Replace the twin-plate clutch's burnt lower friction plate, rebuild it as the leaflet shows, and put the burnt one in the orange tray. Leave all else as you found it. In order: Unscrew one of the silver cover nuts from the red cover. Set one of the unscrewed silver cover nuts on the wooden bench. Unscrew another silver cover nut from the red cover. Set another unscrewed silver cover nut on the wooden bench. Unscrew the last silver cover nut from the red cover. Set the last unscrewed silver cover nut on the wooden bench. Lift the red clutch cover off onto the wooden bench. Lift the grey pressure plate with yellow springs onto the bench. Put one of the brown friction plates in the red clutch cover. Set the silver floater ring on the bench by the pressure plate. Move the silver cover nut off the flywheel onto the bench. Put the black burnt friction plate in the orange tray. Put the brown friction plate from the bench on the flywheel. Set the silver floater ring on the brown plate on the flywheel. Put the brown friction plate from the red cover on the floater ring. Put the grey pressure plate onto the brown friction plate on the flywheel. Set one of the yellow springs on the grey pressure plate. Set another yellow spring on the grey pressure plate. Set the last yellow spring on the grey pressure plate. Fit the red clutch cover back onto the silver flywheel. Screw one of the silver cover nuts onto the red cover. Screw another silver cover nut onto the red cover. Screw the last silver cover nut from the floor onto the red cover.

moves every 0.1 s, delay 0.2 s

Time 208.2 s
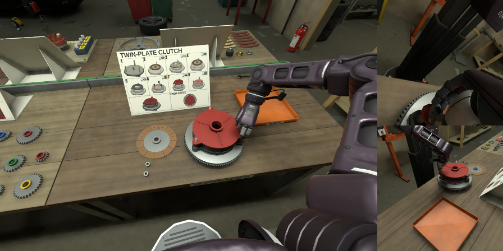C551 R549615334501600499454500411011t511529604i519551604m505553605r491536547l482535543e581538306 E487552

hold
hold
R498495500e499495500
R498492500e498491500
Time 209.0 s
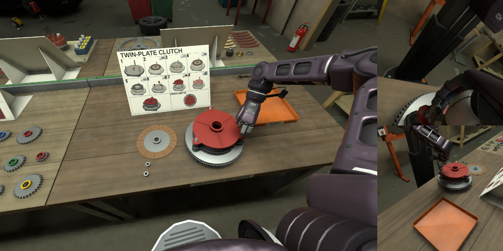C551 R549612334501600500454500411010t511528604i519550604m505552605r491536547l482535543e581535305 E487552

R490488494500507500500e506495494
R482486490500514500500t500507498e512499489
R473485486500517500500i499498499e515502488
R467487484500517500500e513505490
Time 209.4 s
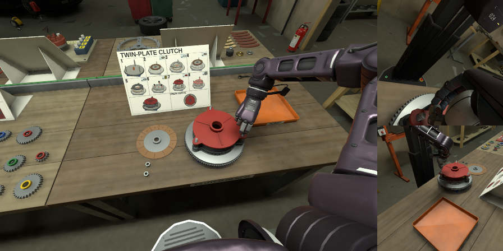C551 R545607333501600500445500416011t512528604i520550605m505552605r491536547l482535543e583532303 E487552

R465491486500517500500t500509498e511508492
R465496488500518500500t501510497i500497499m500493497e508511495
R463499488500518501500t501511497i500496499e505513498
R457499485500517501500t501511496e501514502
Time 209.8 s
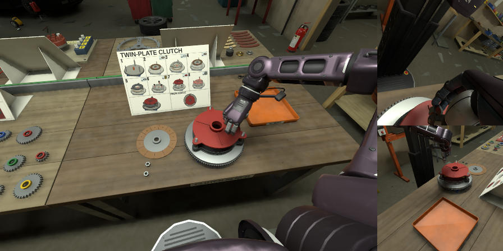C551 R532603327502600500426501432011t512528604i519550604m505552605r491536547l482535543e587535300 E487552

R454499484500516501500e498513505
R454499484500516501500e492506509
R454500485500516501500e486497512
R453500485500516501500
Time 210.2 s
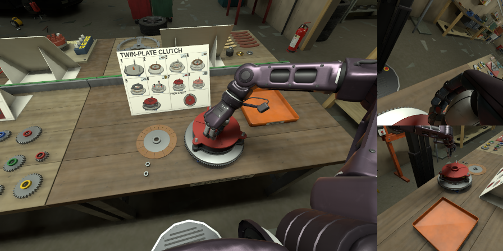C551 R514603322501600499413501451010t512528604i520550604m505552605r491536547l482535543e586539302 E487552

R453501486500516500500
R452503486500516500500
R453506486501514501500e465490519
R454508485501512501500e463496519
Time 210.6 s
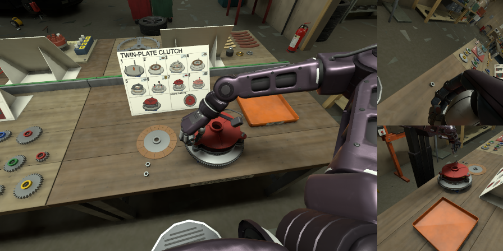C551 R495604317501600499404501472010t512528604i520550604m505552605r491536547l482535543e575534310 E487552

R455511485500510501500e458499519
R455514486500509501500e457507518
R456517487500508500500e458516517
R457518487501508500500
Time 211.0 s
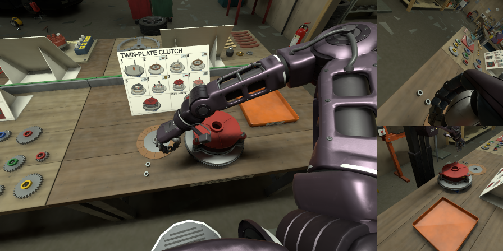C551 R479607312501600499401501486010t512528604i520550604m505552605r491536547l482535543e563533316 E487552

R456518487501509501500
R456519486501509501500
R458522488501508501500
R461528489501507500500
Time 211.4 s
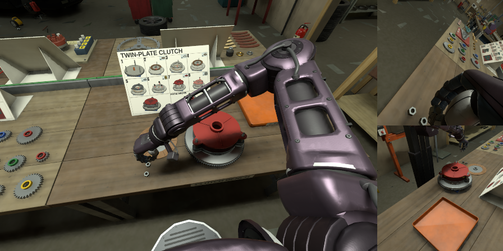C551 R462614307501600499400501498010t512528604i520550604m505552605r491536547l482535543e546541322 E487552

R469535491501505500500t501510497i499496498m500492496
R477541493
R483544495e481537493
R487544496e484534492
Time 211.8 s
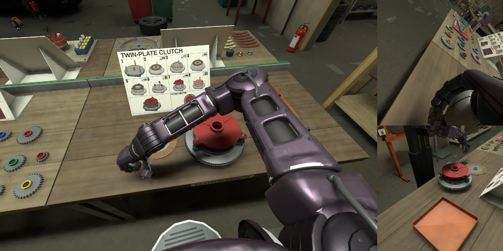C551 R448627303501600499400501506010t513528604i519549604m505552605r491536547l482535543e532556323 E487552

R492533497e491525494
R497519498e497515496
R500511499t500509498i499498499m500494498
R500509499t500507498m500495498
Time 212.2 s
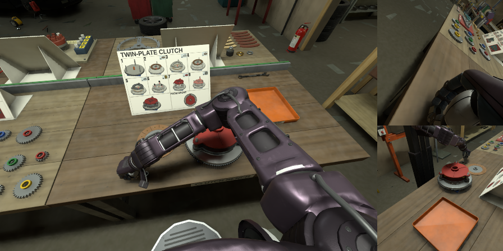C551 R444641302500600499400501506010t513528604i519549604m505551605r491536547l482535543e525569320 E487552

R500506499i500499500
hold
hold
hold
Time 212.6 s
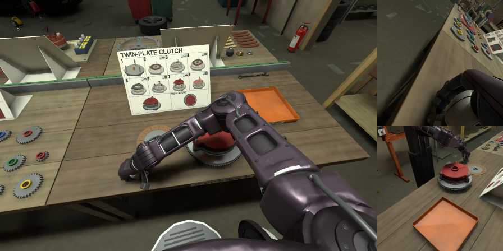C551 R444644302500600499400500506011t513528604i519550604m505551605r491536547l482535543e525572320 E487552

hold
hold
R500501499
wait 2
Rt500506498m500496498
Rt500502500i500499500m500499500
Rt500499500i500501500m500501500
Rt500497500i500503500m500503500
Rt500495500i500505500m500505500
Rt500491500i500509501m500508500r500498502l500500502
Rt500490500i500507501m500505500r500499502l500499503
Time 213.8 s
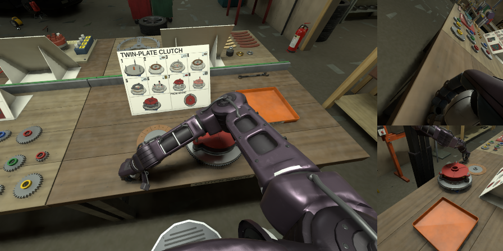C551 R444644302500600499400500506014t513526604i519552604m506554605r491536547l482535543e525572320 E487552

Rt500491500r500498505l501498505
Rt500493500l500499503
Rt500498500i501502500
Rt500502500r500500502l500500501
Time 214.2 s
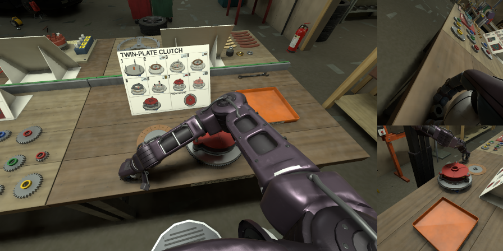C551 R444644302500600499400500506029t513517604i519558605m506560605r491535550l482534546e525572319 E487552

Rt500504500l500500501
Rt500505500i500499500m500499500r500500503l501500502
Rt500509499i499496500m500496500r500500501l501500501
Rt501513497i499493499m499494498r500500498l500500498
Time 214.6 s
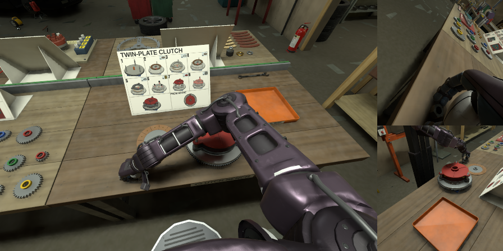C551 R444644302500600499400500506031t513517604i520560605m506560605r492534554l482533548e525572319 E487552

R499500499t501511498i499495499m499496499l500500498
Rt499494501i500504501m500504501r500500502l500500502
Rt499490502r500500502l500499502
Rl500500501
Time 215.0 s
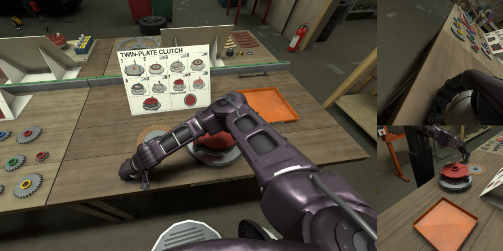C551 R444644302500600499400500506014t514528602i519554604m505555604r492534553l482533547e525572319 E487552

R499500499i501503500r500500501l500500501
R499500499i501503500
hold
Ri500501500
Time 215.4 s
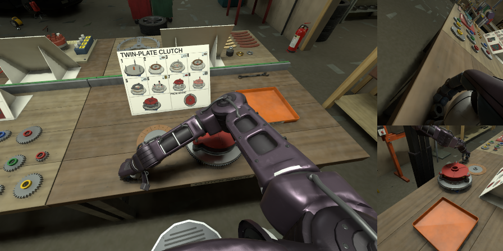C551 R444644302500600499400500506029t513518604i520559605m505560605r492534555l482533550e525572319 E487552

hold
R500497499i500499500
R500491499
R500486500
R500484499
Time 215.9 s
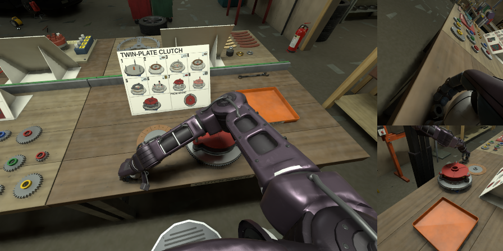C551 R444643302500600499400500506030t513518604i520560605m505560605r492534556l482533550e525572319 E487552

R503478502500501500500
R508468506500504500500
R512461509500506500500e517470507
R514458510500506500500
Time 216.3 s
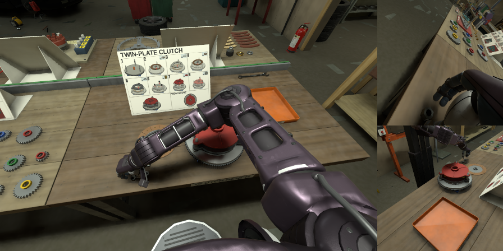C551 R445634303500600500400500509030t513518604i520560605m505560605r492534556l482533550e528565322 E487552

R515458510500506500500
R516459511500505500500
R520461512500506499500
R525465513499506499500
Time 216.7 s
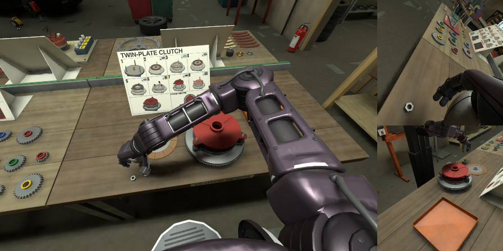C551 R452617308499600500401500517030t513518604i520560605m505560605r492534556l482533550e536552323 E487552

R530472514499508500500e534475495
R533478515500511500500
R536482516500513499500
R537484518500513499500
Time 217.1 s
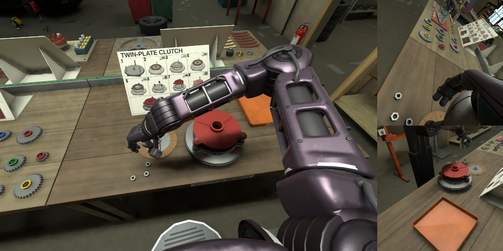C551 R464604314499600499404500529030t513518604i520560605m505560605r492534556l482533550e550542321 E487552

R538485519500512500500
R538485520500511500500
R538485520500511499500e538489481
R539485520500512499500e536490479
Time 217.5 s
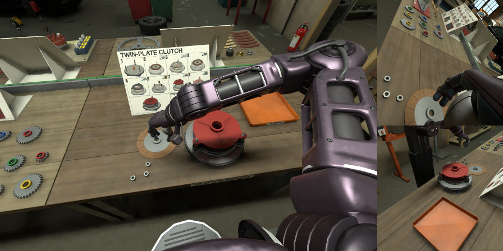C551 R478599320499600499410499543030t513518604i520560605m505560605r492534556l482533550e562539317 E487552

R539485519500512499500
R539485518500511499500
R539485518500511499500
R539485518500511500500
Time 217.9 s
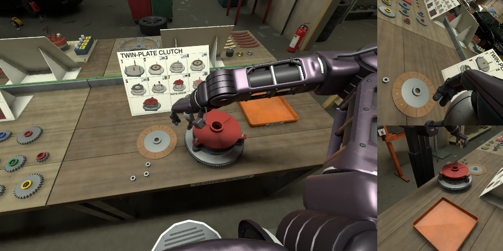C551 R496592330499600499419500559030t513518604i520560605m505560605r492534556l482533550e581537306 E487552

R538485518500511500500
R538485519501511499500
R538485519500512499500
R539485519500512499500
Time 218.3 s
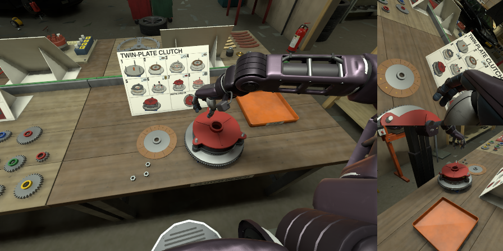C551 R511587336499600499428500570030t513518604i520560605m505560605r492534556l482533550e589537298 E487552

R530489515500509500500
R514494508
R503498502
hold
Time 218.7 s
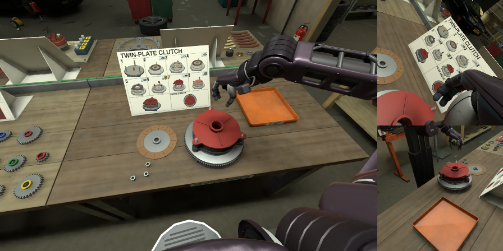C551 R525582343499600499439500579030t513518604i520560605m505560605r492534556l482533550e596539290 E487552

hold
Rt500488500i500512500m500512500
Rt500477500i500523500m500523500
Ri500521500
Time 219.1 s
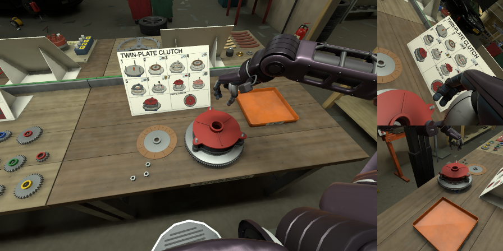C551 R525582343499600499439500579030t513518604i520560605m505561605r492534556l482533550e597539290 E487552

hold
hold
hold
Rm500501500
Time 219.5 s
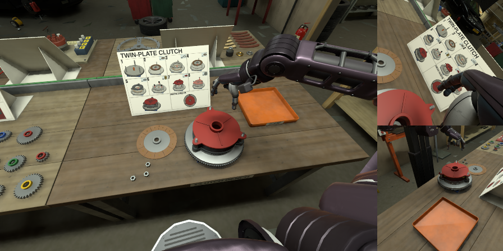C551 R525582343499600499439500579075t512495604i520583606m505583605r492534556l482533550e597539290 E487552

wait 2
R499502499e500499499
R499507499e500504499
R499515499e500512499
R499522500e500520500
R499522500e500521500
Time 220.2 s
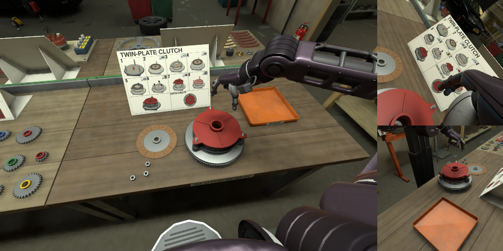C551 R525582343499600499439500579076t512495604i520583606m505584605r492534556l482533550e597538290 E487552

R499520499e500519499
R499521499e500522499
R499523499e500525500
R499522500e500523500
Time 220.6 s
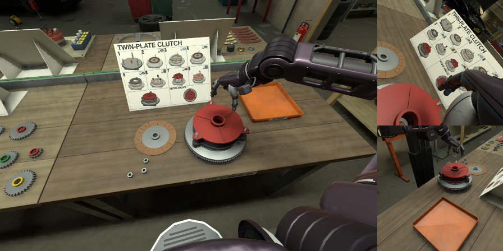C551 R525583343499600499439500579076t512495604i520583606m505584605r492534556l482533550e597538289 E487552

R499520499e501522499
R499520499e501522499
R499519499e500520499
R499517500e500519499
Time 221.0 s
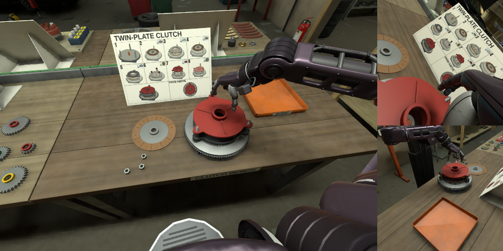C551 R525583343499600499439500579076t512495604i520583606m505584605r492534556l482533550e597538289 E487552

R499510499e500515499
R499503499
hold
hold
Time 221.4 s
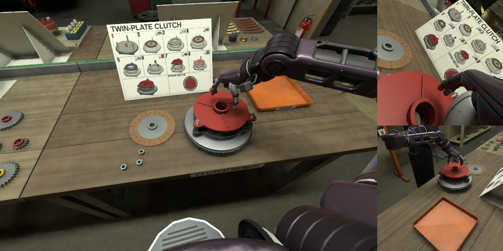C551 R525581343499600499439500579076t512495604i520583606m505584605r492534556l482533550e597537289 E487552

hold
hold
R499513501500501499500
R498525502
R498526501
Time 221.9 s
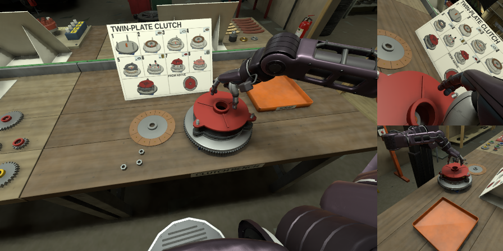C551 R525581343499600499439500579076t512495604i520583606m505584605r492534556l482533550e597537289 E487552

R499517500
R499508499
R499502499
hold
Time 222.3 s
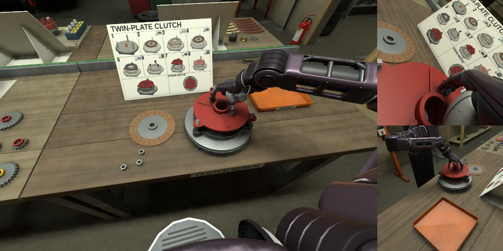C551 R525590344500600499440501580076t513495604i520583606m505584605r492534556l482533550e596540291 E487552

hold
Rt500507500i500495500m500494500
Rt500513500i500489500m500488500
Rt500512500i500489500m500488500
Rt500505500i500490500m500488500
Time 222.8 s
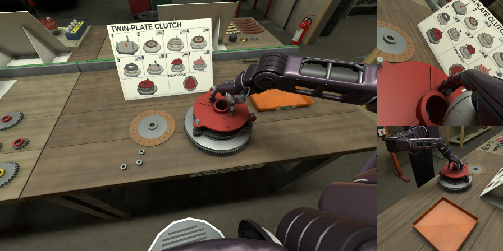C551 R525590344500600499440500580070t513499605i520580606m505582605r492534556l482533550e596540291 E487552

Rt500505500i500496500m500495500
Rt500501500i500496500m500495500
Rt500508500i499497500
Rt502527496i499487499m500488498r500500498l500500498
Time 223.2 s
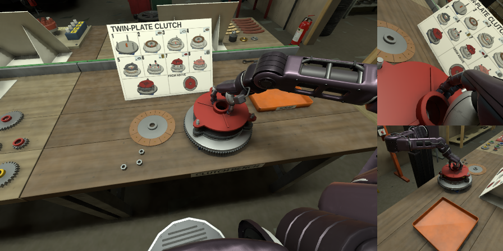C551 R525590344500600499440500580052t512507604i520570606m505572605r492534556l482533550e596540291 E487552

Rt504543487i498479496m499480495
Rt505545484i498476495m499480494r500500497l501500498
Rt505541486l501501498
Rt504535490i498481497m500483496r500500498
R499500500t503526495i498485498m500488498r500500498l500500498
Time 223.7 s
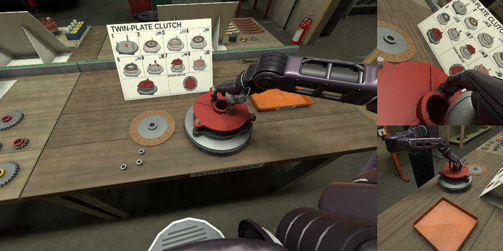C551 R525590344500600499440500580047t512510605i521570606m505569605r492534552l483534547e596540291 E487552

R499498500t503517498i499490499m500492499r500500498l500500498
R499496500t503512498i499492499m500494499r500500498
R499494500t502509499i499494499m500496499r500500498l500500498
Rt502507500i499495500m500497500r500501498
R498495499t501509499i499493499l500501499
Rt502515498i499491499m500494499
